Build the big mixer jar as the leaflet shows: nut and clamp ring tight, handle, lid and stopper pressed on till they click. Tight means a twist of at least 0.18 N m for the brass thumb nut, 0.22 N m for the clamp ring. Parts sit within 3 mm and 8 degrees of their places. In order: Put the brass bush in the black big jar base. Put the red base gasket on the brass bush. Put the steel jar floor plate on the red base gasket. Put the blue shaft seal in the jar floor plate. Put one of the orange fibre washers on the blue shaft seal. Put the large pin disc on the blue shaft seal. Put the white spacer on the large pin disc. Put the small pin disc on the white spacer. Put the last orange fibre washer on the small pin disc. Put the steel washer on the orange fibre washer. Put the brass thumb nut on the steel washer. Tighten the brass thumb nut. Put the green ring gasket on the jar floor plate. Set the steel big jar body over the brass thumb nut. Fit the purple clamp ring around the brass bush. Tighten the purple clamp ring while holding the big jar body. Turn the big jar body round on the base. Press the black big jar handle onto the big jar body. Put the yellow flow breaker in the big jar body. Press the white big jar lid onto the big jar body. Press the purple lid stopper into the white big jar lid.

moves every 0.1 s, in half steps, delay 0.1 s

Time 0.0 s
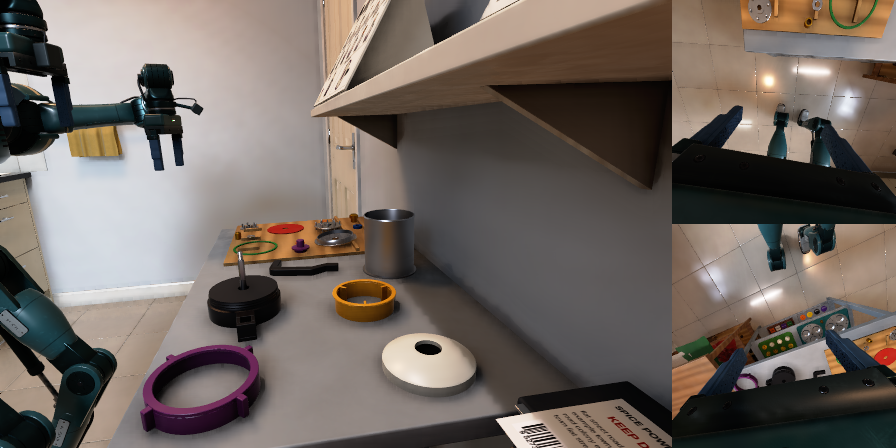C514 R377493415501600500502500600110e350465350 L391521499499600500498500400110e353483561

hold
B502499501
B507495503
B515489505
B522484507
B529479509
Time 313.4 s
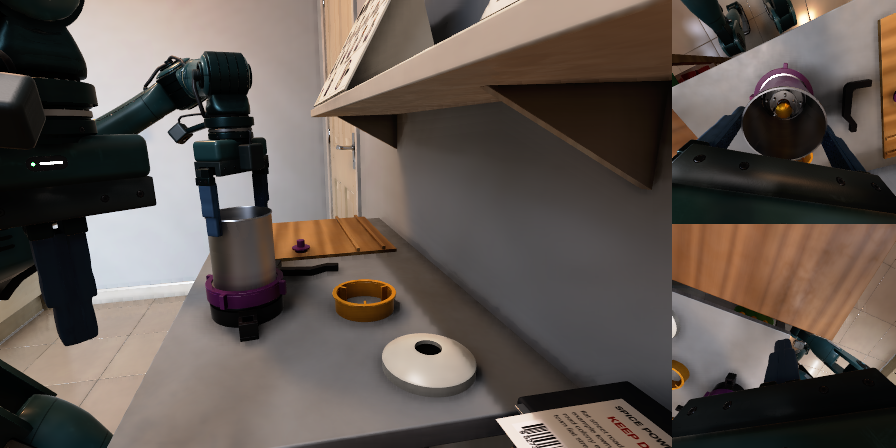C514 R454531309501600500427500431000e420499246 L460536395500600501544500590100e422475459

L500486500
L500482500500498500500
R498498500 L500486498498486500500e492486496
L500492498498472498500e492484496
L498490500500458498500e492484496
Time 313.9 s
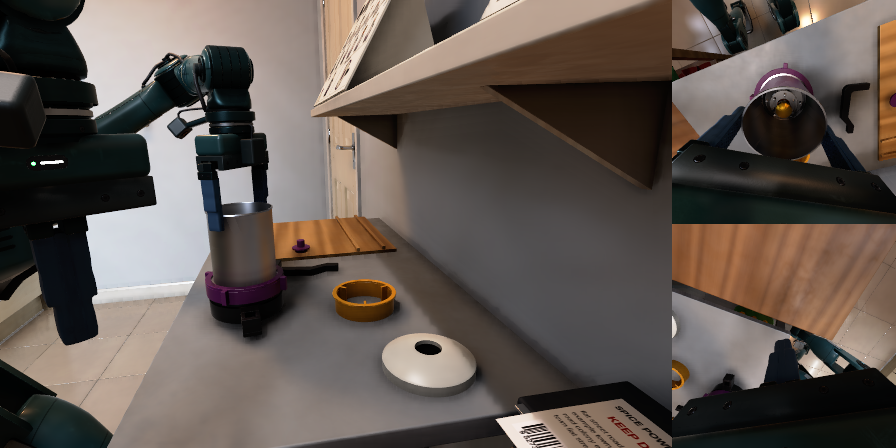C514 R454531309500600500427500431000e420499246 L461534394499600500537500593100e422474458

L498490500500446500500e492484494
L500492500500440502500e492484492
L500494500500440500500e490482490
L500494500500440500500
L498494500500440500500
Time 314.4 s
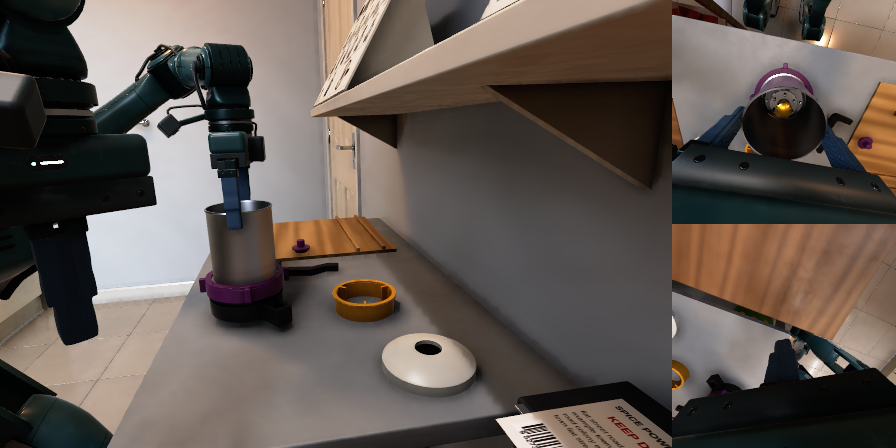C514 R454531309500600500427500431000e420499246 L461533395500600500490500599100e419469457

L500494500500440500500
L500496500500440500500
L500494500500440500500
L498494500500440500500e488478488
L498494498500440500500
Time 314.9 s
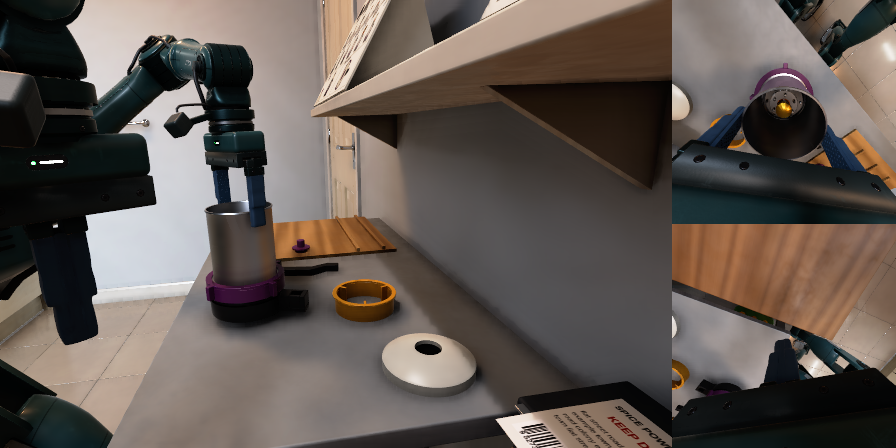C514 R454531309501600500427500431000e420499246 L461533395500600500432500573100e417465454

L500496500500442500500
L500494500500454500500
L500494500500468500500
L500498498498482500500
L500504500
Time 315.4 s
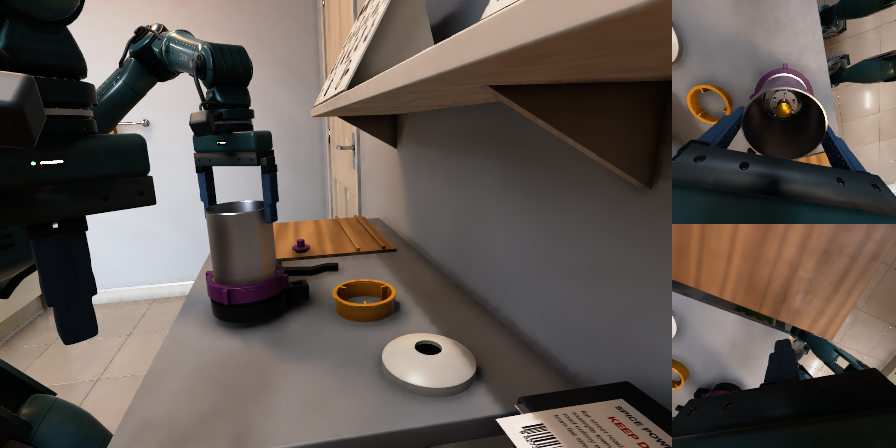C514 R454531309501600500427500431000e420499246 L461533394499600500407500537100e415461451

L498508502
L498506500
L500500500
L500498500
hold
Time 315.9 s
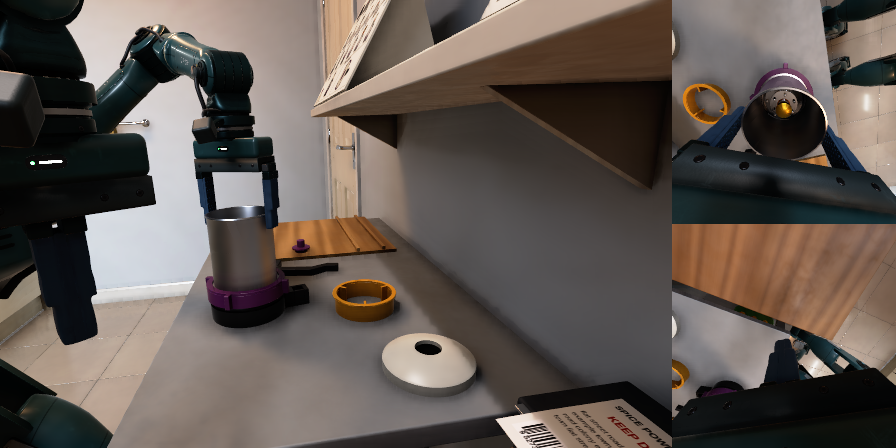C514 R454531309501600500427500431000e420499246 L461535394499600500407499536100e415462451

hold
L500494500500500500500
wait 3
L500500500500500500514
hold
hold
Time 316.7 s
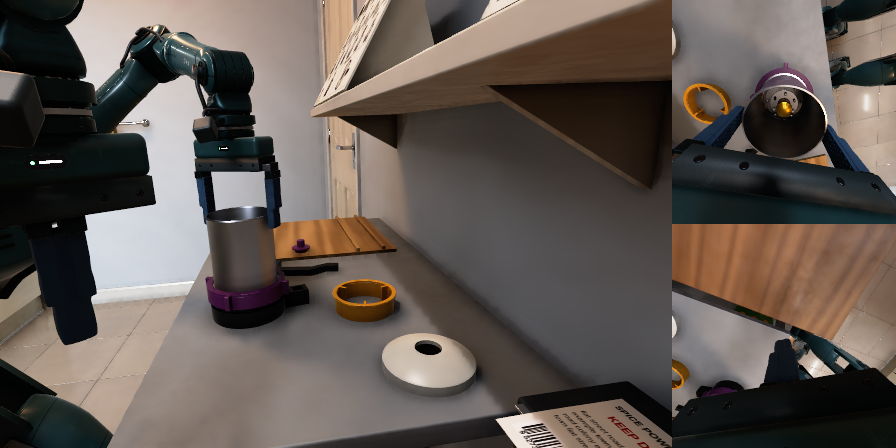C514 R454531309501600500427500431000e420499246 L461535395499600500407499536110e415462451

hold
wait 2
L498476500500500498500
L500452502500502496500
L502452514506516490500
L502466530510530482460
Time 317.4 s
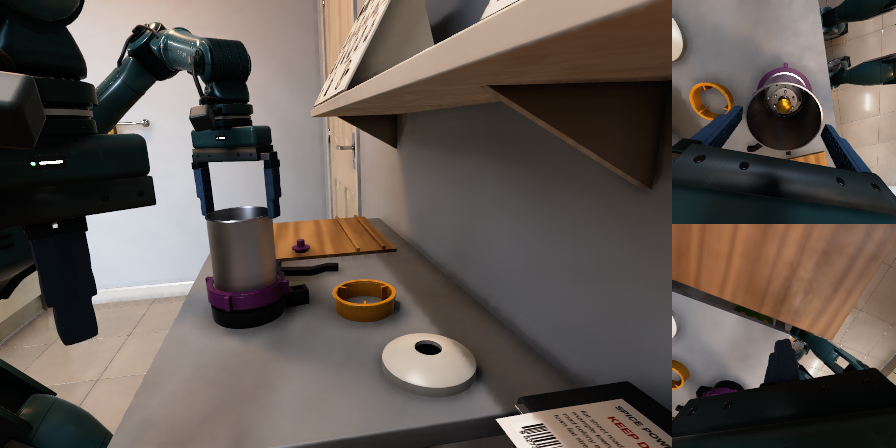C514 R454531309501600500427500431000e420499246 L461530395501600500407501537110e413460452

L502480552512536476460
L500494572512538472460
L500508590510538472460
L500516600510536474460
L498524604510534478460
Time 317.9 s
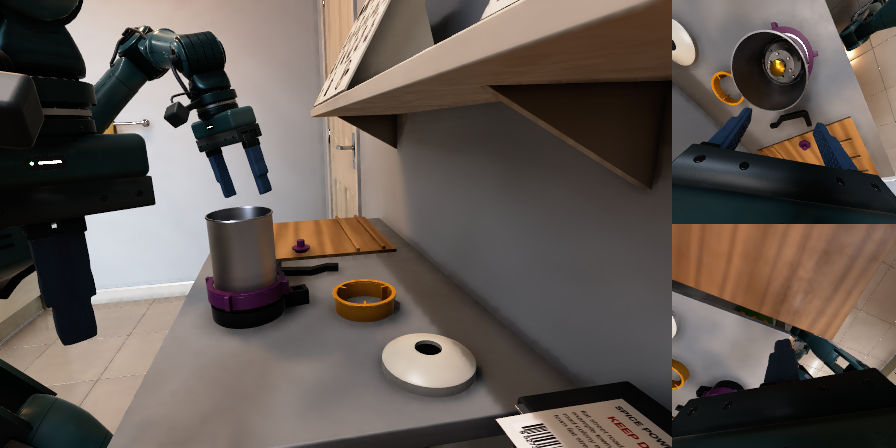C514 R454531309501600500427500431000e420499246 L461526411524597505426515566082e401460466

L498530600510534478461e442570598
L498536594510534478500e446592596
L500544584512534480500e448598582
L502552560516534480500e456586560
L502560534518532480500e472576540
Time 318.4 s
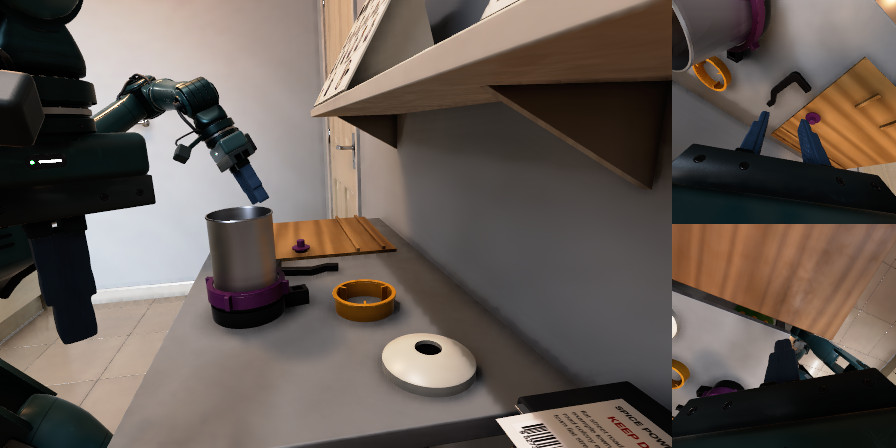C514 R454531309501600500427500431000e420499246 L461535438546589502457520588037e385480492

L506568502520532480500e496556522
L512574478520534480500e520544508
L516570464520534480500e538530496
L520562460518532480500e544530494
L526552468514526484500e540534496
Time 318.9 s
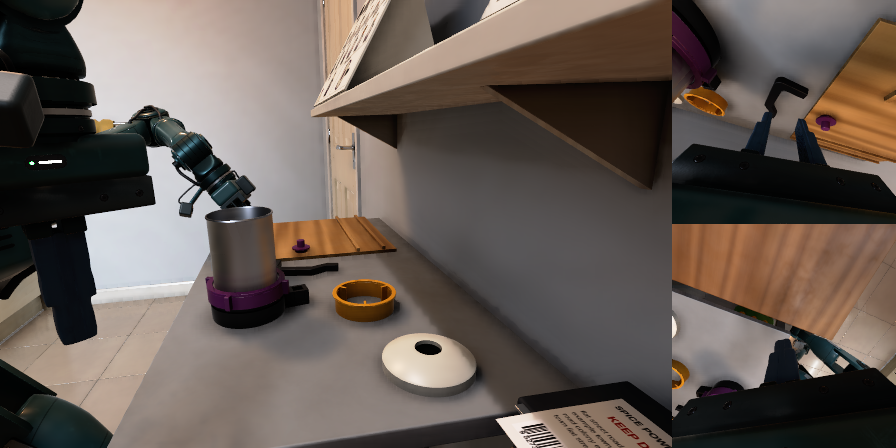C514 R454531309501600500427500431000e420499246 L463554437562578499491508599034e386495498

L526538482510520488500
L518520492
hold
L500500500500500500500
hold
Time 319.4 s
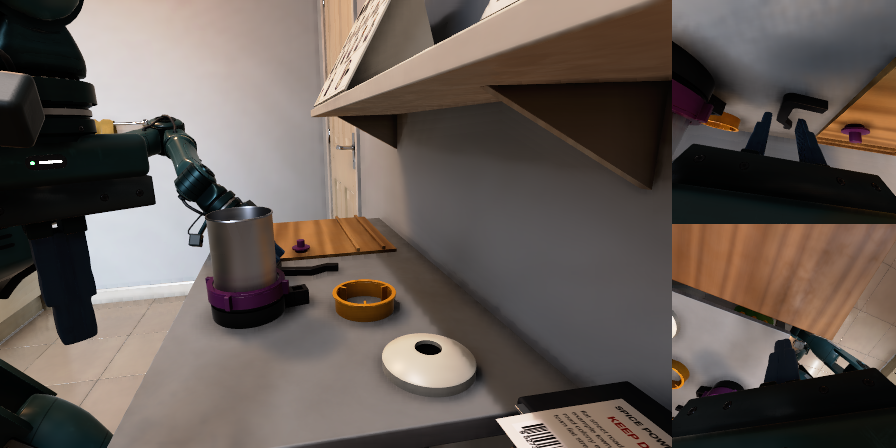C514 R454531309501600500427500431000e420499246 L468563432569573495507500600034e393501496

hold
L518516500
L534532500
L532534500
L522524500
L512512500
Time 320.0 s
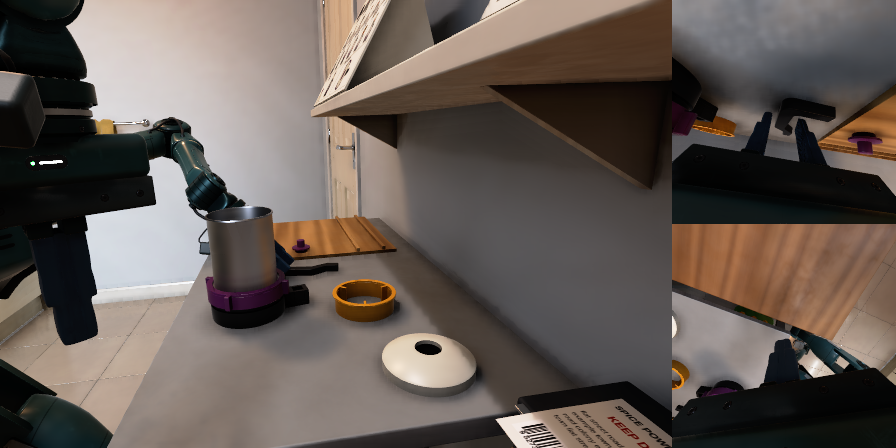C514 R454531309501600500427500431000e420499246 L473568432568573495507500600034e398503495

hold
L502502500500500500466
hold
hold
hold
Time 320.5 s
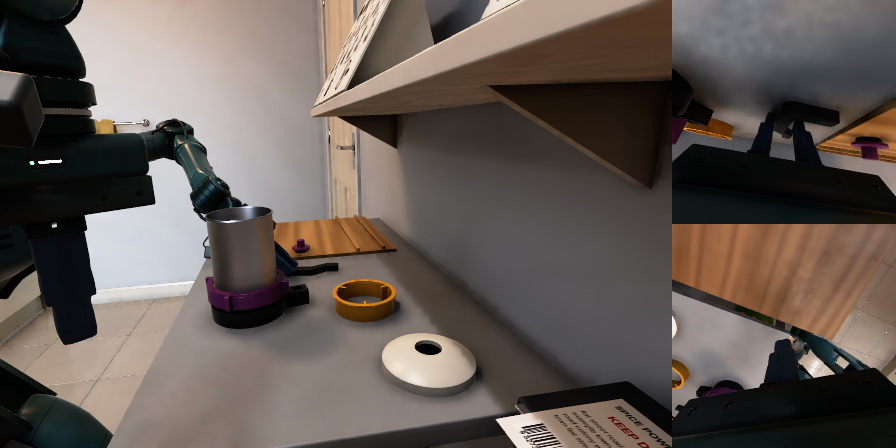C514 R454531309501600500427500431000e420499246 L474569432569573496506500600021e399503494

hold
hold
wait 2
L500480502490492508500
L500458506478482516500
L500450516466474522500e470476510
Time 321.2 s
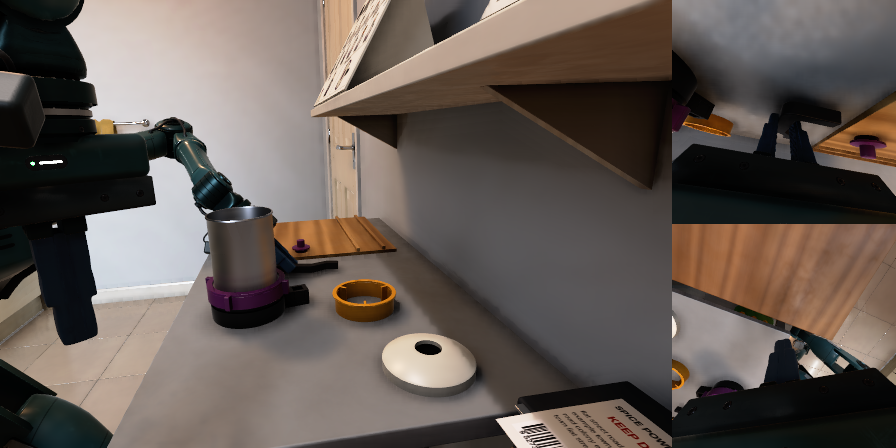C514 R454531309501600500427500431000e420499246 L475566433566575494502506600017e398502494

L502452524454470528500e464482512
L510452528448468530500e466490512
L518452526448470530500
L526454520450468532500
L532454510452466534500
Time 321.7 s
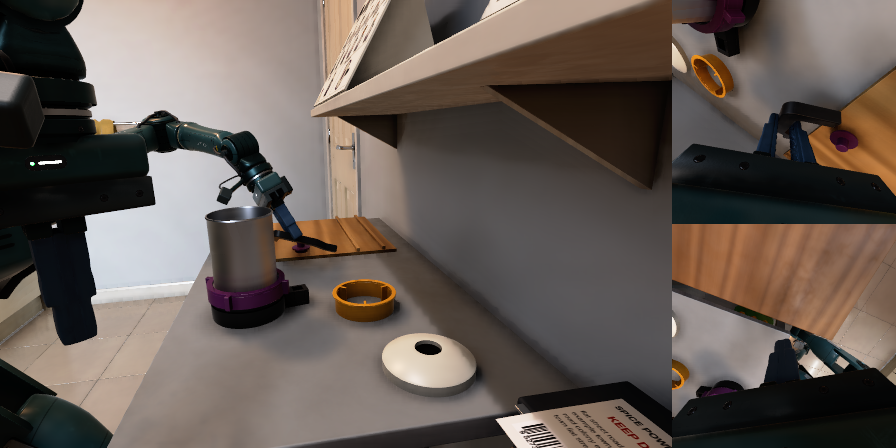C514 R454531309501600500427500431000e420499246 L477554439550584477471541587017e391499497

L538456494456464534500
L542460482458460536500
L542462470462456536500
L538464458464456534500
L528468444464456536500
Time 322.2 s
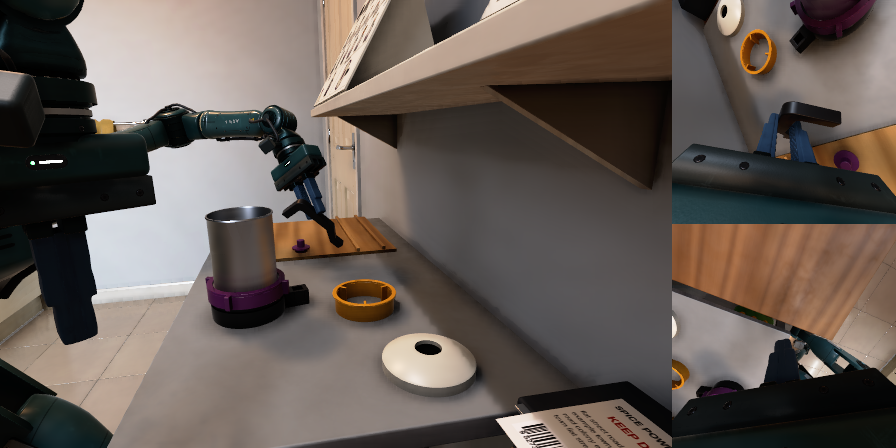C514 R454531309501600500427500431000e420499246 L489541435533583456425552542017e401496492

L518472430464456538500e540480466
L500480414468458538500e530476470
L484486404470460538500
L474496410470462538500
L472506424470464536500
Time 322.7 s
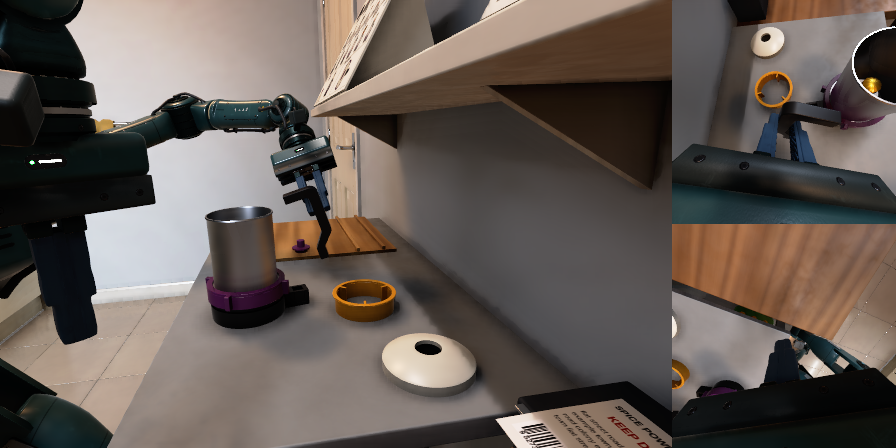C514 R454531309501600500427500431000e420499246 L489536413524578442403525493017e411490483

L478518448472466530500
L486526470474472524500
L494518488484484514500
hold
hold
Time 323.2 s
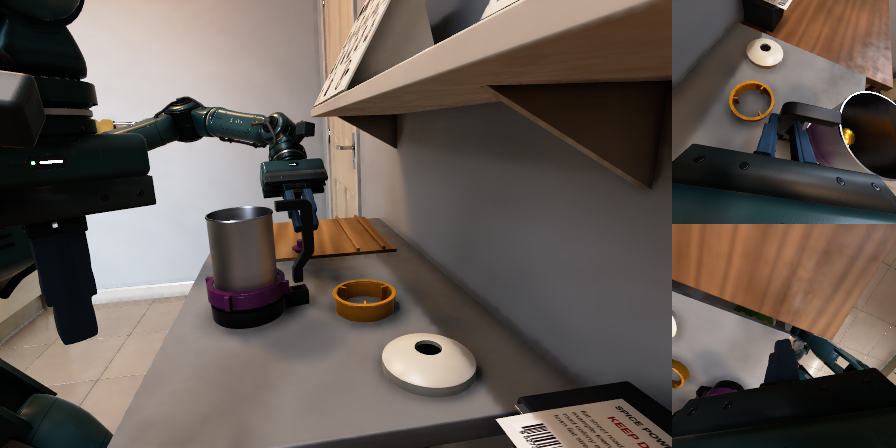C514 R454531309501600500427500431000e420499246 L485540403523570432406499467017e412492483

L500500500500500500500
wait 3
L500502498
L500504494500504498500
L500506494
L500508498500502498500
L500510500
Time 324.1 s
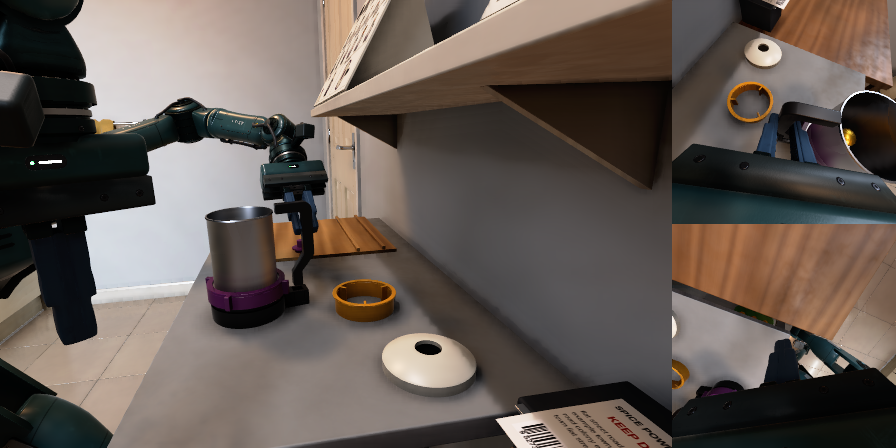C514 R454531309501600500427500431000e420499246 L485541402522570432405500468017e413493483

L500512500
L500512500
L498512500
L498518500
L500522500
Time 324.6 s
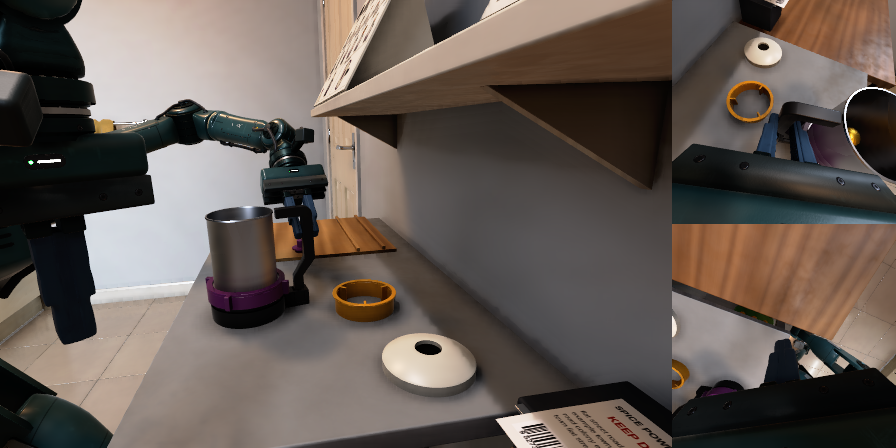C514 R454531309501600500427500431000e420499246 L485542402523569432405500469017e413494483

L500500500
hold
hold
hold
hold
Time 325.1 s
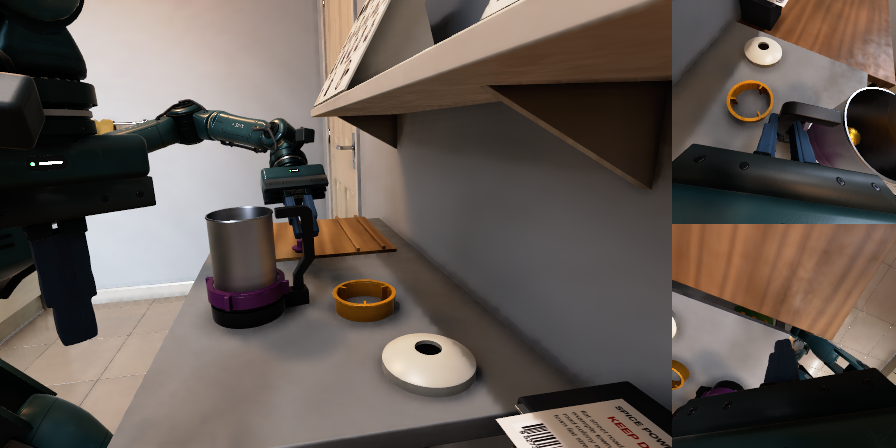C514 R454531309501600500427500431000e420499246 L485542402522570432405500469017e413494483

hold
L500502500
L500504500
L500506500
L500508500
L502508500
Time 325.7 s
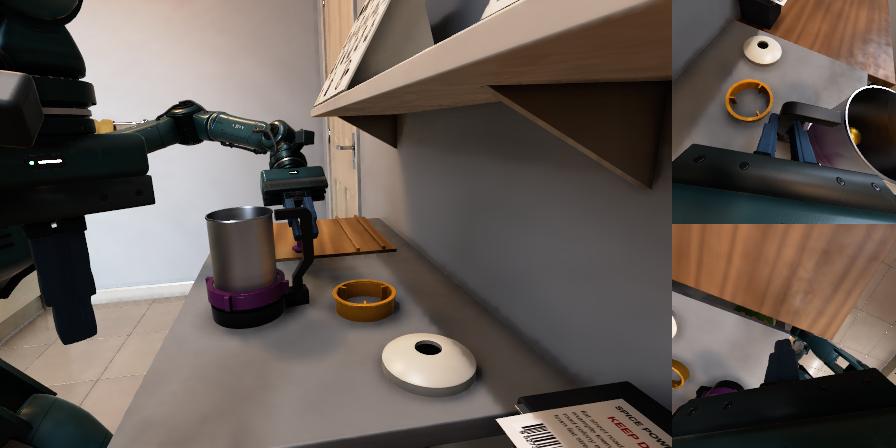C514 R454531309501600500427500431000e420499246 L485544402522570432405500469017e413494483

L502504500
L502504500
L500506500
L500508500
L500508500
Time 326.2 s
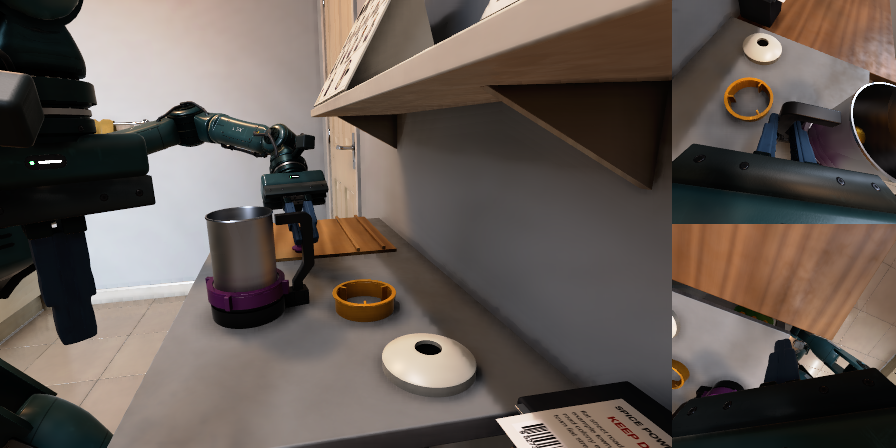C514 R454531309501600500427500431000e420499246 L485545401522570432405500469017e413495483

L502508502
L502508502
L502506500
L500506500
L500508500
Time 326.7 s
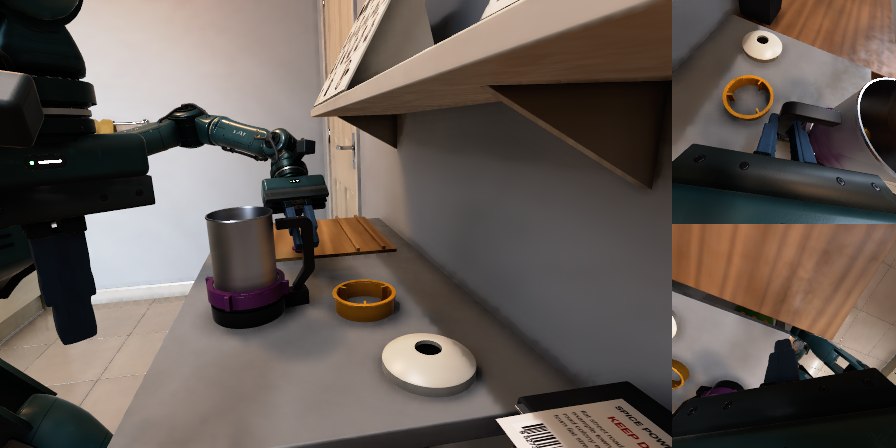C514 R454531309501600500427500431000e420499246 L485547401522570432405500469017e413496483

L500510502
hold
L502510500
L500510500500500500500
L500512500500500502500
L500514500
L500516500
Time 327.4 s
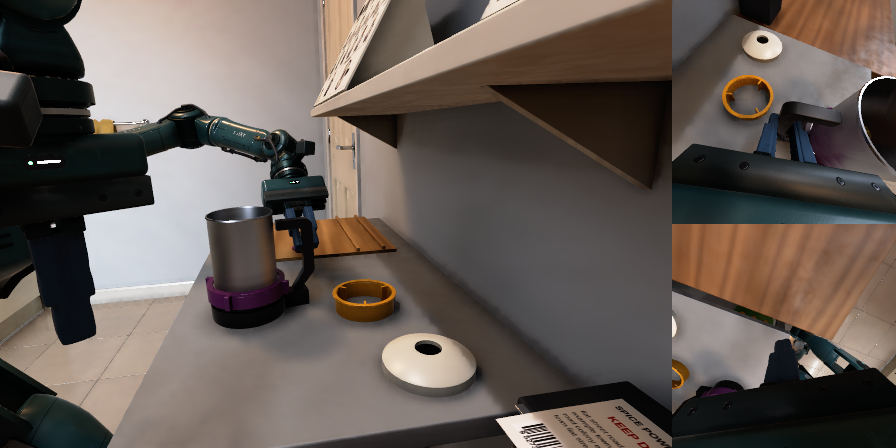C514 R454531309501600500427500431000e420499246 L485547401522569431405499469017e413496483

L500518500
L498520500
L498522500
L502502500500500500500
hold
hold
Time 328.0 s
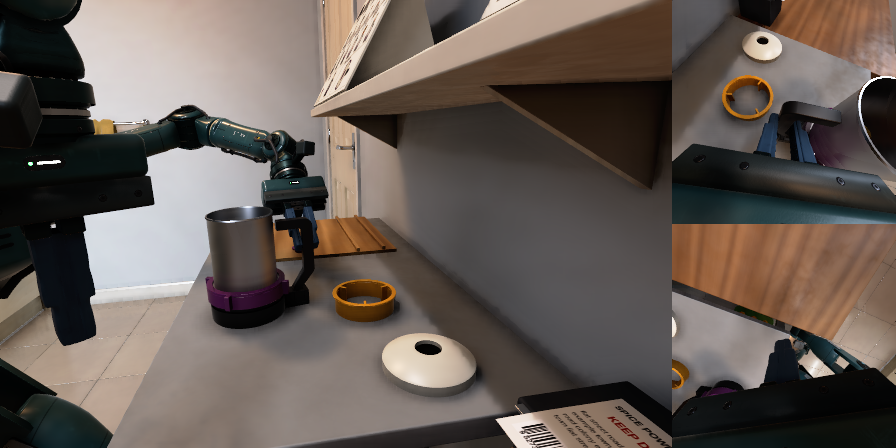C514 R454531309501600500427500431000e420499246 L485547401522569431405499469017e413497483

hold
hold
L502502500500500500516
hold
hold
hold
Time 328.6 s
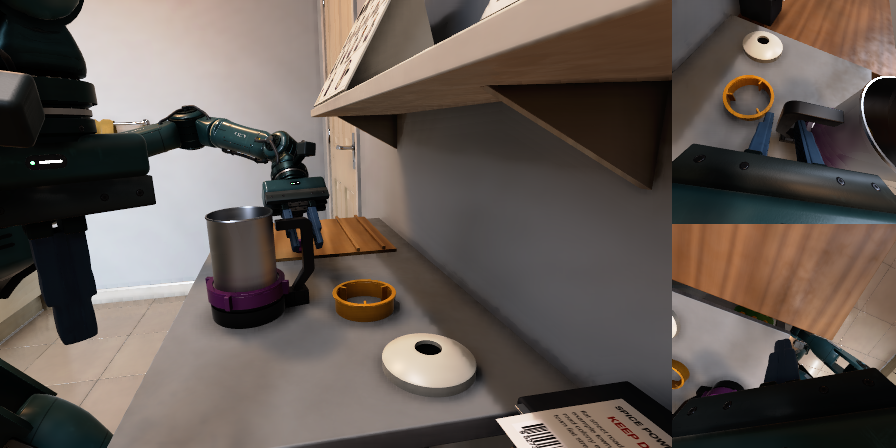C514 R454531309501600500427500431000e420499246 L485548402522569431405499469033e413497483

hold
hold
L494482518
L490468536502500500500
L496474538508504500500
L512492534512506500500
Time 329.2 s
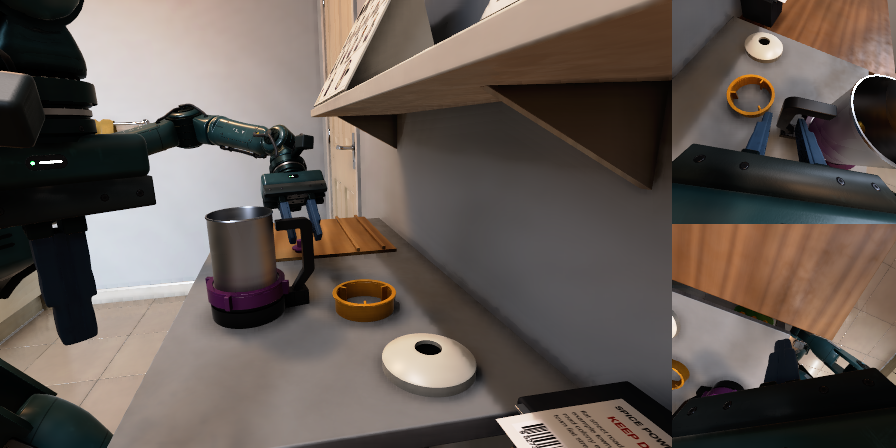C514 R454531309501600500427500431000e420499246 L484544405523569431405500469033e410496485

L536510532514506500500
L558526534516508498523
L574536534514508496500
L582540530512508496500
L580538516510508498500
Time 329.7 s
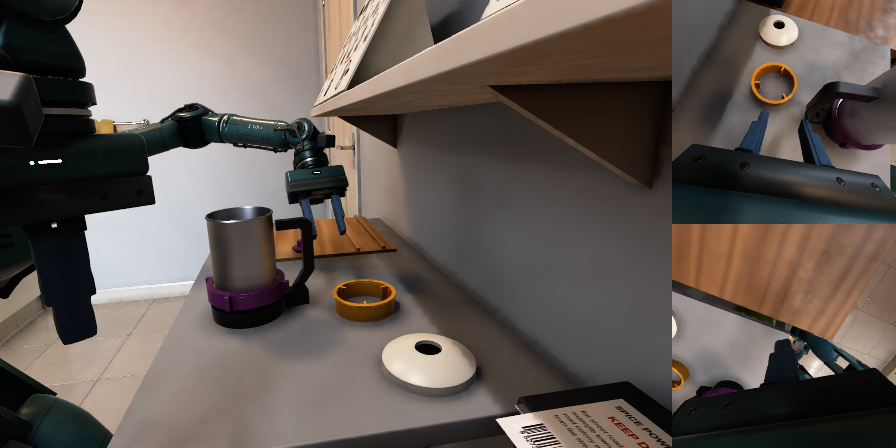C514 R454531309501600500427500431000e420499246 L496547415519577439403505476047e417497480

L570536496508508500500
L550530470510510504500
L532524446514512508500
L514518428528514508500
L498518424542514510500
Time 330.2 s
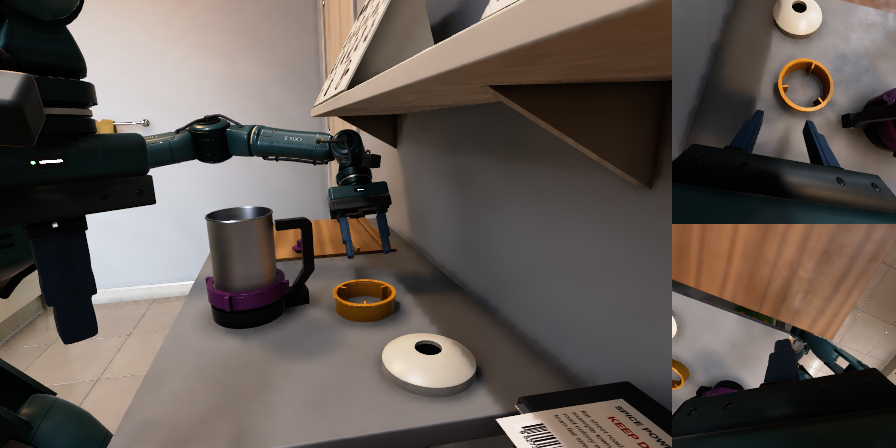C514 R454531309501600500427500431000e420499246 L512556411511583446401504487056e434504459

L488514436552512508500
L484512452558510504500
L480508462554510504500
L480506470544510504500
L490504482526506502500
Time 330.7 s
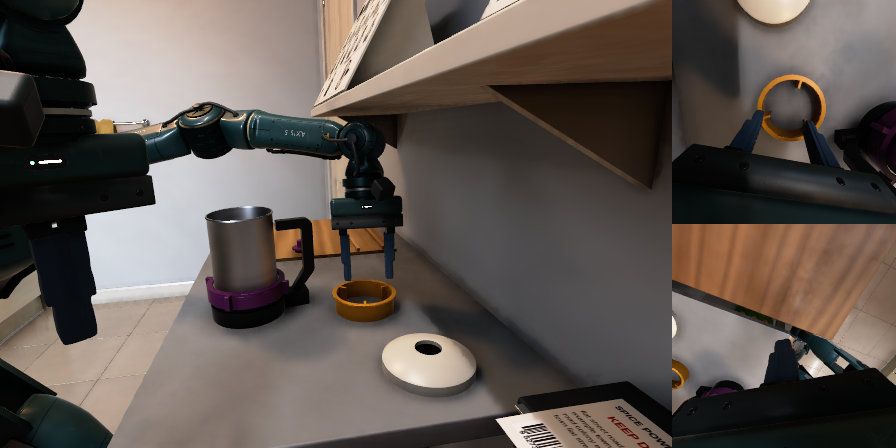C514 R454531309501600500427500431000e420499246 L509560395500599489400500499056e440498430

hold
hold
hold
hold
L498518500500498500500
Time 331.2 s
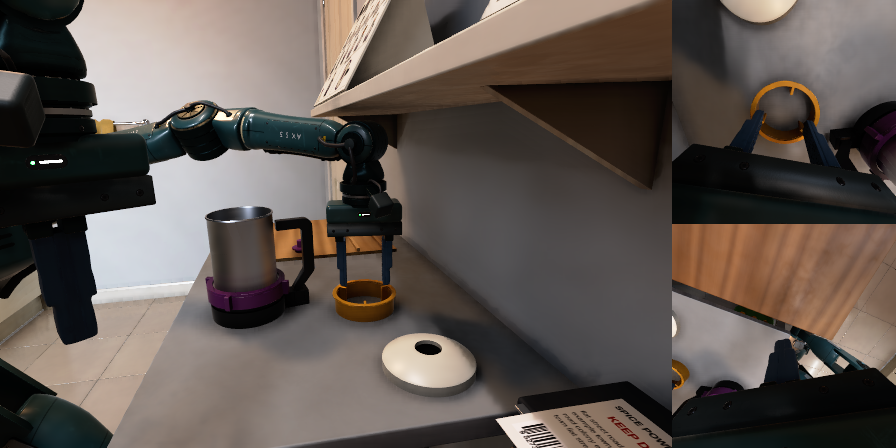C514 R454531309501600500427500431000e420499246 L508560393499600501400499502056e441498424

L498536502498496500500
L498536502
L500526502
L500514500
L500504500500500500513
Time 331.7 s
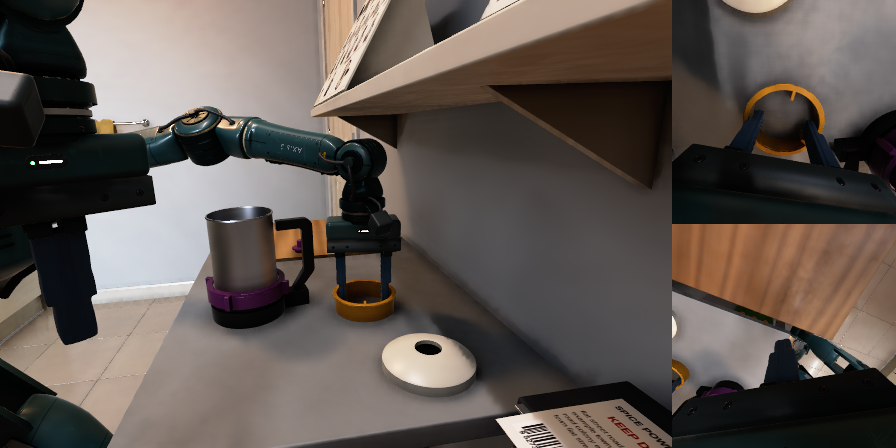C514 R454531309501600500427500431000e420499246 L507567393499600500400499500056e441501425

hold
L500500500
hold
hold
hold
L500480496502502498500
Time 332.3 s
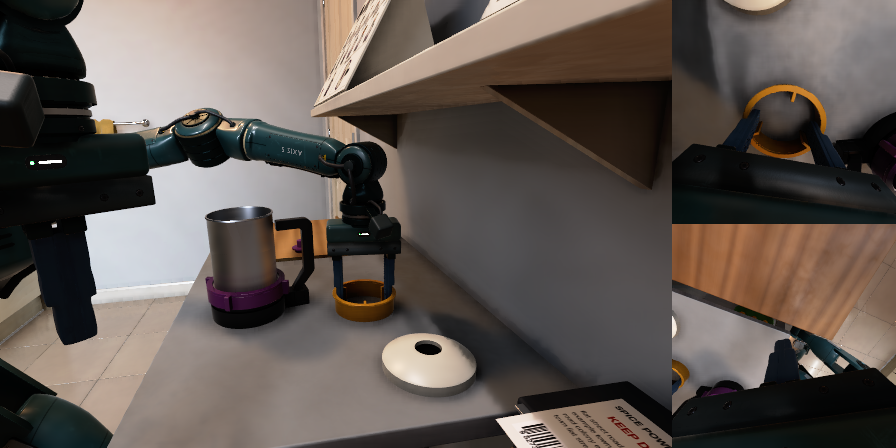C514 R454531309501600500427500431000e420499246 L507568393499600500400499500066e441502425

L500464490502504496500
L500466472506506492500
L500482452510508488500
L498486432514510482500
L494480422516512478500e492482454
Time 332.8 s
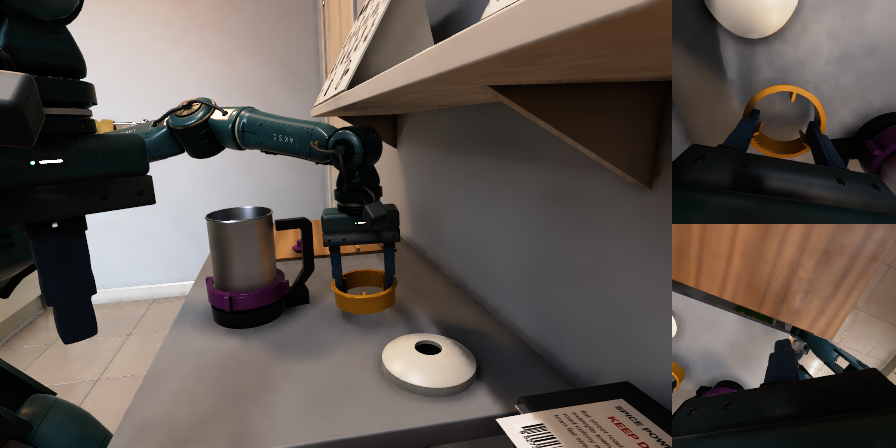C514 R454531309501600500427500431000e420499246 L507562387505600505400505505066e440497421

L486460424514512480500e490480464
L476442436508512486500
L468424456502510490500
L460412472498510496500
L452406490496508502500
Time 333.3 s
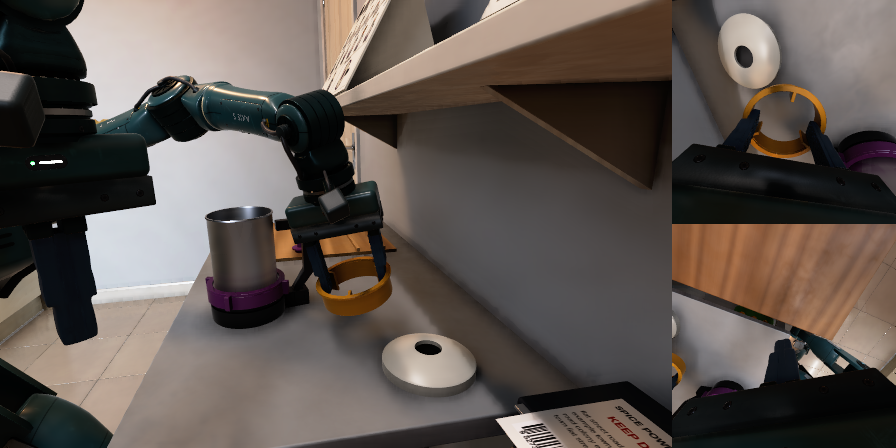C514 R454531309501600500427500431000e420498246 L502549369522597513403520517066e437488414

L446410506494508506500
L438418522494506508500
L432426536494504512500
L428440550492504514500
L424454560492504516500
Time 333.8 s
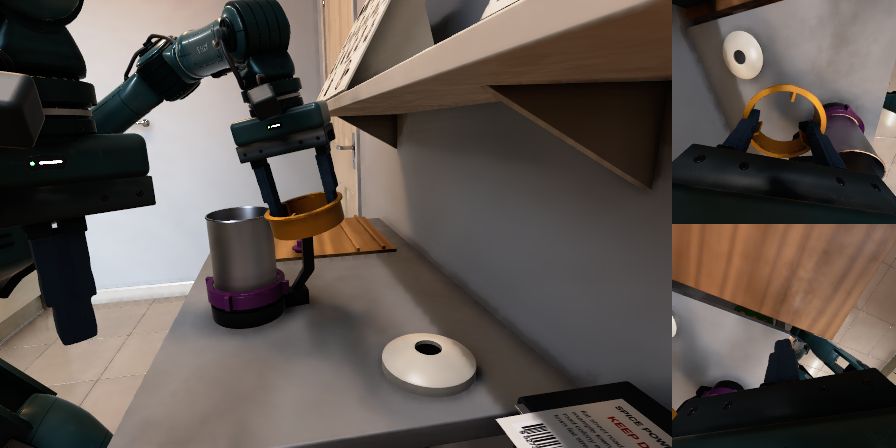C514 R454531309501600500427500431000e420499246 L487525372518598507404516522066e429471426

L422468566494502518500
L426480568496500518500
L434494564496502516500
L446508554496502516500
L462522538498502512500
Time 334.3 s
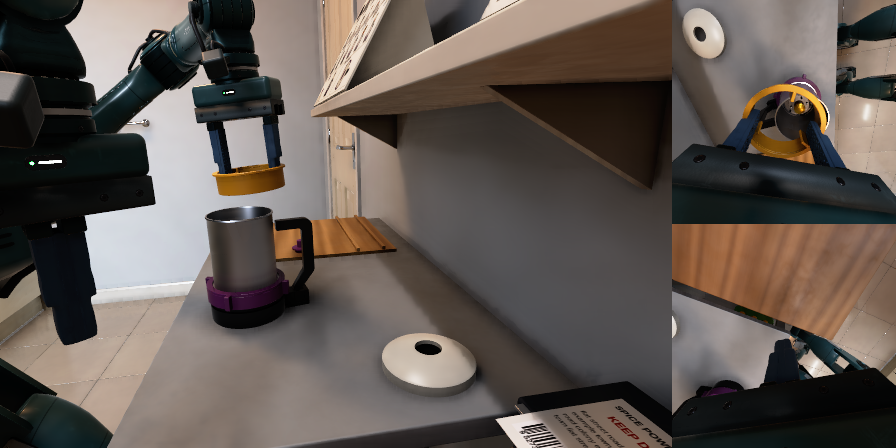C514 R454531309501600500427500431000e419499246 L466517389505600501403504524066e420466449

L480528522500504506500
L492520510500502504500
hold
hold
hold
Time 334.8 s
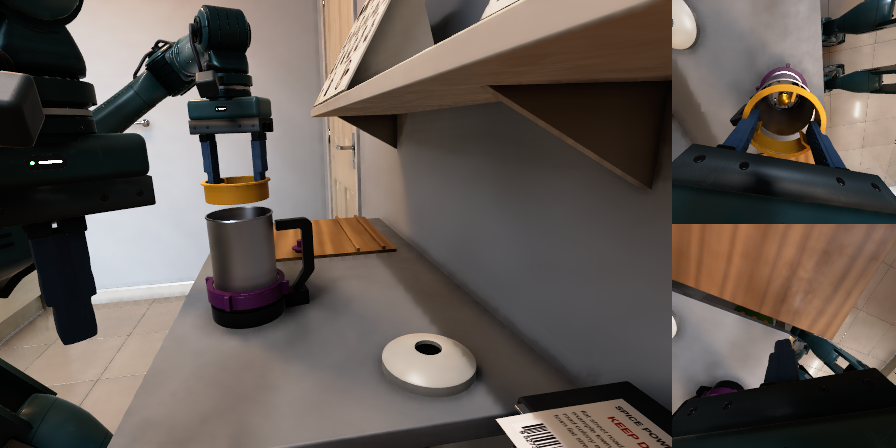C514 R454531309501600500427500431000e420499246 L461522394499600500403499526066e419468456

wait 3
L500502500502500500500
L500506500506500498500
L500510498508498498500
L500510498508498498500
L500510500508498498500
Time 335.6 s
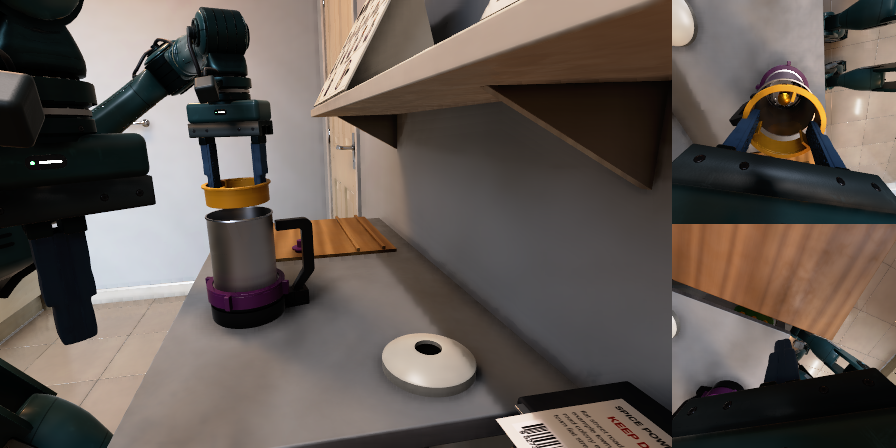C514 R454531309501600500427500431000e420498246 L461523394499600504403498525066e419468455

L500510502508498498500
L500510502
L500510502e498496496
L500510500
hold
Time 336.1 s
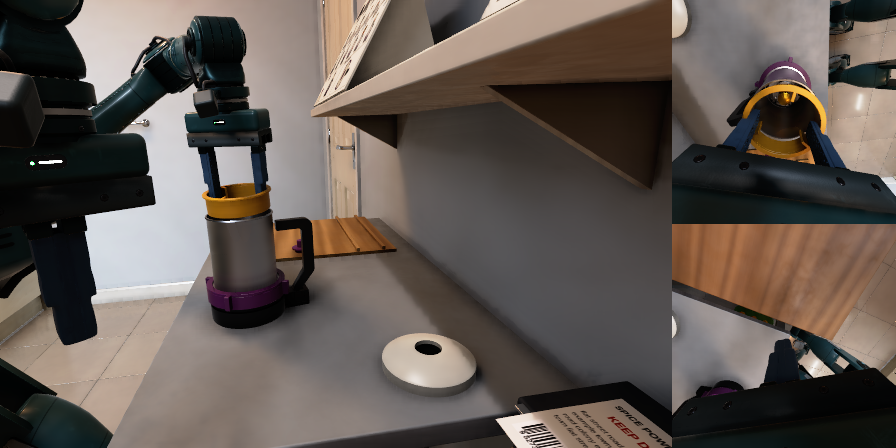C514 R454531309501600500427500431000e420499246 L461526395500600509403498524066e420467453

L500502498
L498502496
hold
hold
hold
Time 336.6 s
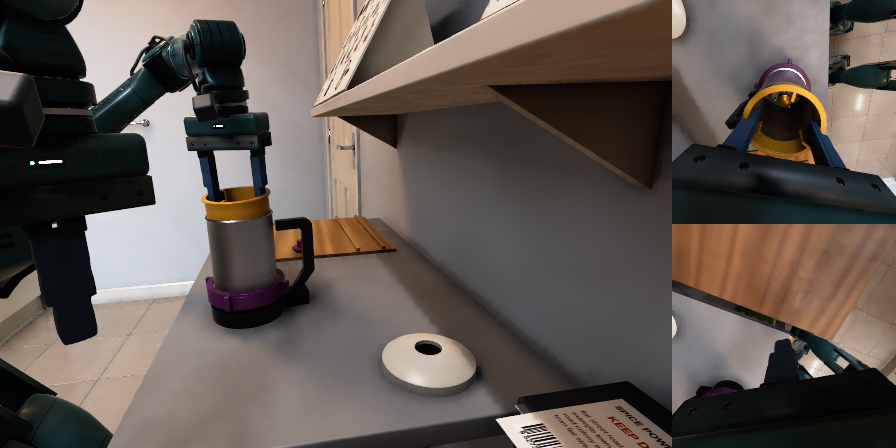C514 R454531309501600500427500431000e420499246 L461527394500600509403498524066e420467452

L500502500496500500500
L500504500492500502500
L500506500490500502500
L500504500492500502500
L500504500494500502500
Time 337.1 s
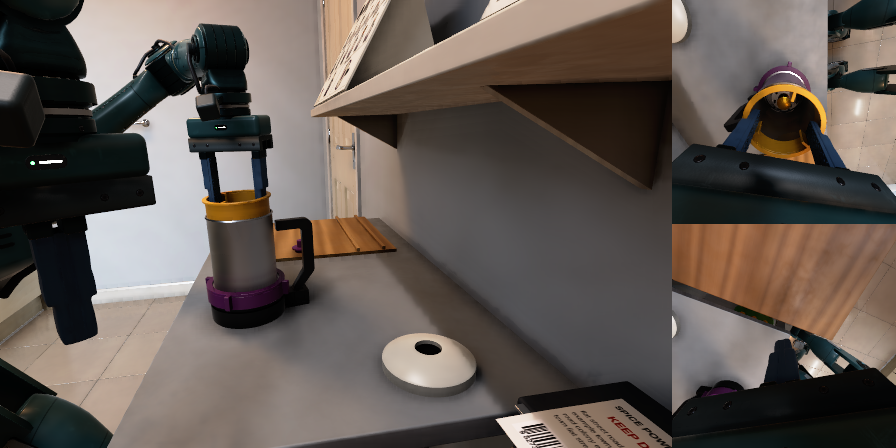C514 R454531309501600500427500431000e420499246 L461528394499600503403499524066e420468454

L502506500
L500508502498500500500
L500510502
L500512502
hold
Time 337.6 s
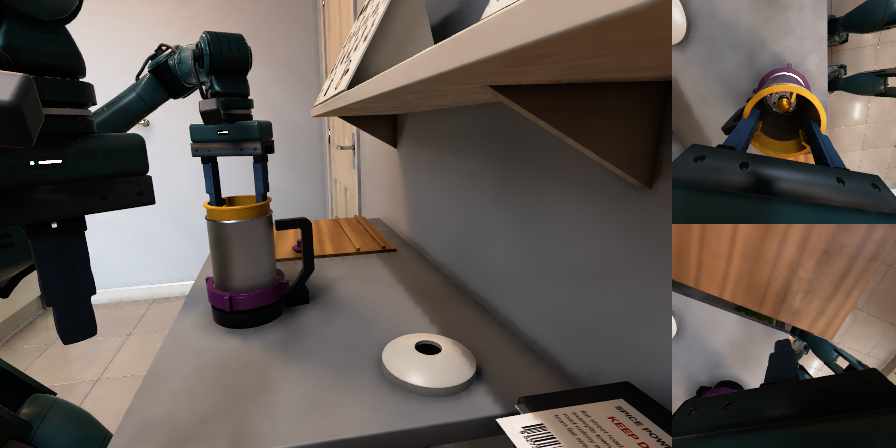C514 R454531309501600500427500431000e420499246 L461530394499600501403499524066e420469456

L500502500
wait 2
L500502500
L500506500
L500510500
L500510500
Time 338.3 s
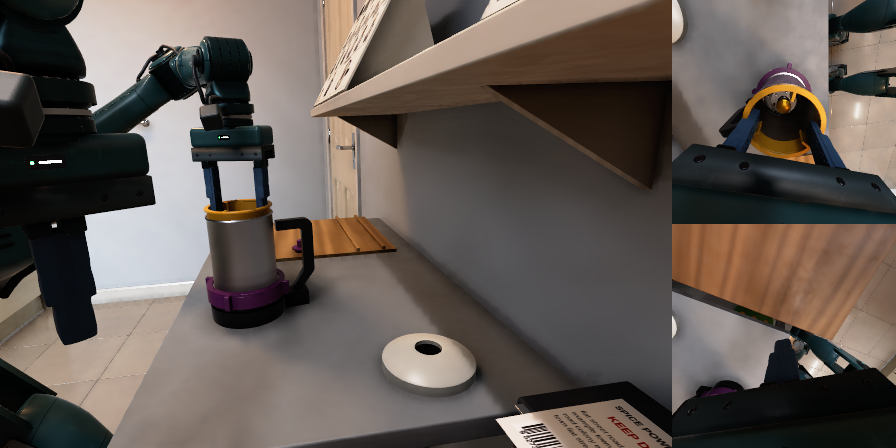C514 R454531309501600500427500431000e420499246 L461531394499600501403499524066e420470456

L500510500
L500510500
L500508500
hold
hold
L500502500500500500494
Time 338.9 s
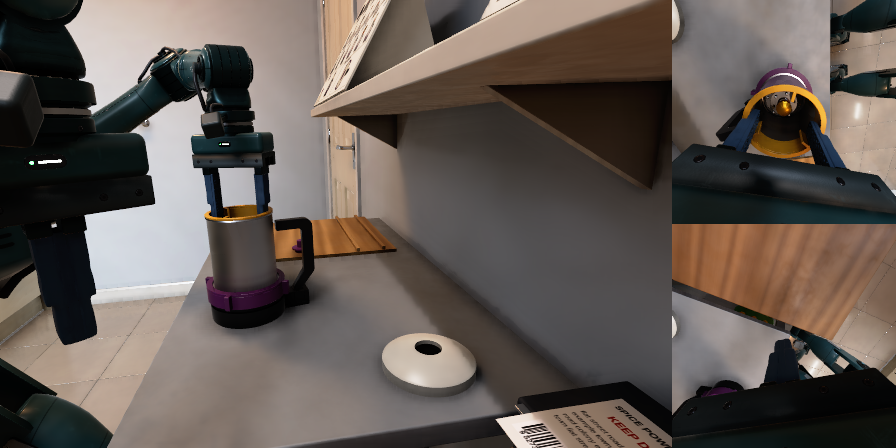C514 R454531309501600500427500431000e420499246 L461534394499600501403499524066e421471457

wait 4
L500500500
hold
hold
R524518516500506500500 L500478500
R550536534500514500500 L498456504500496500500
